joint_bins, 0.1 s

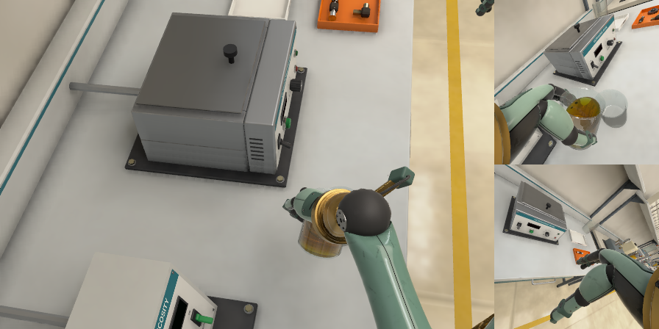R joints 152 11 80 99 114 82 -96, 329 14 301, 0 0 -100, 100 0 0, 81, tips 13 -10 103, 18 89 104, 3 90 105. L joints 124 110 74 128 82 76 -137, 317 335 123, -1 -29 -96, -95 -31 11, 58, tips 13 -5 104, 17 -75 105, 3 -75 105. Torso joints 680. Camera 9 619 819, 53 -29 -80, -56 -83 -7

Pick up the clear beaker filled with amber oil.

128 128 128 128 128 128 128 255 128 128 128 128 128 128 128 128 128 126 119 127 131 121 135 136 136 128 128 128 128 128 128 128 128 128 128
